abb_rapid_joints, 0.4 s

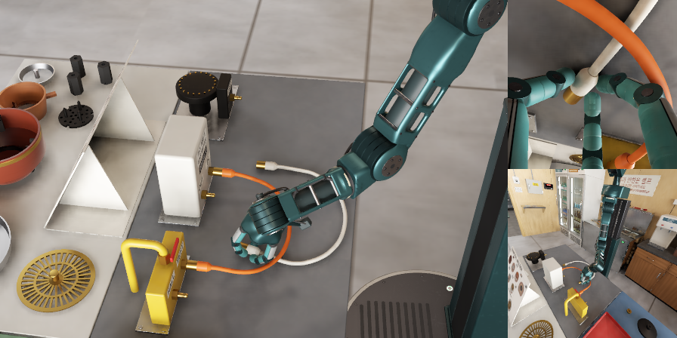R joints -35 25 65 -39 -111 -39, 487 163 819, 30 -9 -95, 29 96 0, 20, tips 0 -29 153, 11 6 153, -11 6 152. Torso joints 733. Base. Camera 363 1191 2070, 8 -72 -69, -100 -8 -3
MoveAbsJ [-35.0,24.8,65.5,-38.8,-110.9,-39.1], vmax, fine, tool0;
g_MoveTo 20.2;
Set_thumb [0.0,-29.3,153.5];
Set_index [11.2,6.5,152.8];
Set_middle [-11.2,6.5,152.3];
Set_torso [732.6];
Set_base [0.0,0.0,0.0];

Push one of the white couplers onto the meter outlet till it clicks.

MoveAbsJ [-35.0,24.9,65.3,-38.8,-110.8,-39.1], vmax, fine, tool0;
g_MoveTo 3.6;
Set_thumb [0.0,-0.2,146.8];
Set_index [8.1,5.0,151.4];
Set_middle [-10.2,6.1,152.2];
Set_base [-0.1,0.0,0.0];
